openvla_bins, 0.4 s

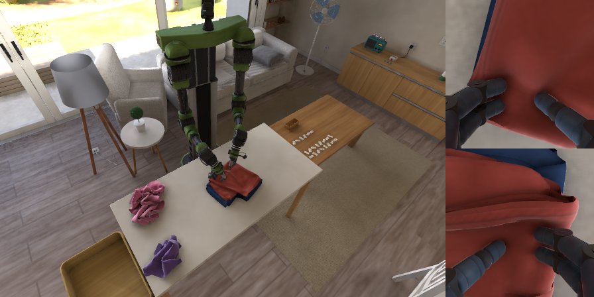R -27 195 1567, 6 60 80, -85 -39 35, 29, tips 0 -24 146, 12 23 146, -12 23 147. L 63 116 1646, -12 70 70, -35 63 -69, 29, tips 0 24 146, 12 -22 146, -12 -22 146. Base. Camera 2140, 5 -66 -75

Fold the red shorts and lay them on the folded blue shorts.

124 132 124 128 128 128 60 128 128 128 128 128 128 128 128 127 128 128 128 128 128 128 65 128 129 128 128 127 128 128 128 128 128 128 128
